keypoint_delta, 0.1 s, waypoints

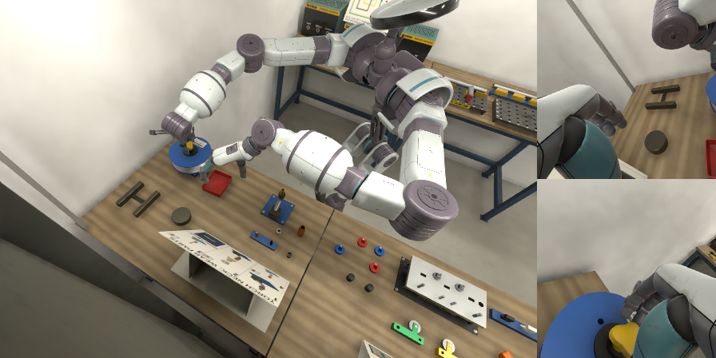R -323 865 823, 0 100 1, -2 -1 100, 58, tips 22 19 153, 34 97 154, 9 97 154. L -111 716 543, -13 99 -3, 97 13 18, 111, tips 21 8 153, 30 -124 155, 5 -124 155. Base. Camera 1000, 5 80 59, 100 -6 0

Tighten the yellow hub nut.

R500499502566499529436500470t499500500i500500500m500501500 L501499500504501501495499500t499500500i500499500m500500500 B500500500
